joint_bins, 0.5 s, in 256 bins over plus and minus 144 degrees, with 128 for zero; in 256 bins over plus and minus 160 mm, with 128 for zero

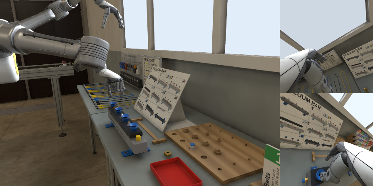R joints 59 60 -77 133 42 -108 134, 549 -262 140, 0 0 -100, 64 -77 0, 26, tips 14 21 134, 16 80 135, 7 47 80, -11 43 71. L joints 110 37 -67 71 -103 89 -123, 674 -30 506, 0 0 -100, -100 0 0, 104, tips 9 10 133, 25 -112 135, 6 -113 135, -11 -113 131. Torso joints 770. Camera 85 -1242 415, 51 82 -24, 84 -54 -5

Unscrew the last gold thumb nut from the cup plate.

126 131 129 130 131 126 135 65 128 128 128 128 128 128 128 128 128 128 128 128 128 128 128 128 128 128 128 255 128 128 128 128 128 128 128 128 128 128 128 128 129
